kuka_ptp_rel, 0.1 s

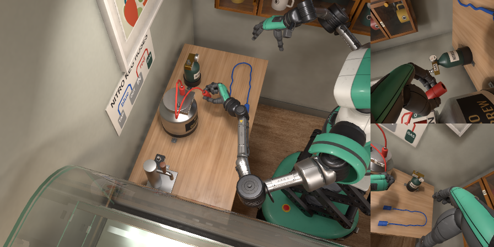R joints 108 32 -53 105 -110 115 -119, 479 -90 424, 0 0 -100, 100 0 0, 96, tips 15 -12 123, 21 106 124, 4 106 125, -13 107 122, -28 104 102. L joints 81 52 -84 113 3 -40 11, 637 111 191, 88 25 -40, -33 93 -15, 18, tips 15 -30 124, 24 -62 125, 6 -62 125, -10 -43 56, -22 -42 51. Torso joints 204. Base. Camera 191 835 1441, 31 -38 -87, -83 -56 -5

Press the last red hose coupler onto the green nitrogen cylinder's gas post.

L: PTP_REL {A1 0.35, A2 -2.95, A3 0.47, A4 -4.36, A5 -2.05, A6 3.55, A7 -1.18}
L: GRIP(3.0)
